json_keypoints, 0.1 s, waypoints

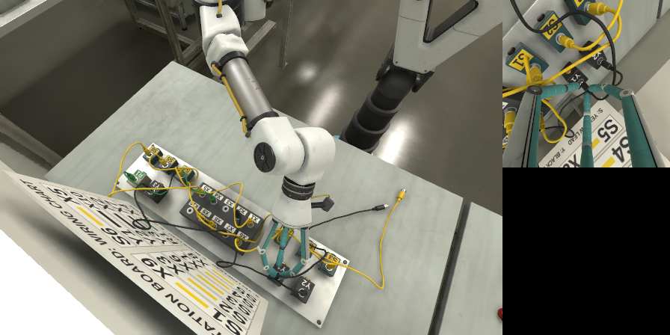R 707 -115 89, 62 16 -77, 75 17 63, 16, tips 0 -22 199, 9 6 201, -7 7 200. Base. Camera 771 -139 688, -40 -22 -89, -46 89 -2
{"arm": {"points": [633.1, -134.0, 181.9, 693.4, -118.5, 77.8, 720.5, -112.3, 100.6], "thumb": [0.0, -22.0, 199.3], "index": [9.5, 6.4, 200.9], "middle": [-7.0, 6.7, 200.1]}, "base": [0.0, 0.0, 0.000]}

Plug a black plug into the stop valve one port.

{"arm": {"points": [634.0, -134.2, 183.8, 694.7, -119.1, 79.9, 721.3, -113.0, 102.4], "thumb": [0.0, -22.1, 199.4], "index": [9.5, 7.8, 200.4], "middle": [-8.1, 7.5, 199.8]}, "base": [-0.2, -0.1, 0.000]}
